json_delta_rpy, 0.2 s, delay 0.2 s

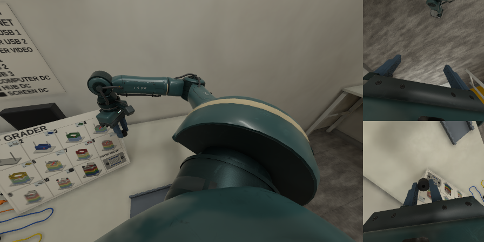R 447 -284 220, 0 0 -100, -26 97 0, 28. L 132 459 227, 0 0 -100, -100 0 0, 110. Base. Head -63 40. Camera 69 -76 577, 35 -68 -64, -89 -45 0

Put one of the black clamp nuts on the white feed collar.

{"right": {"grip": 0.21}, "base": {"forward": -12.5, "left": -1.8, "turn_left": -7.1}}
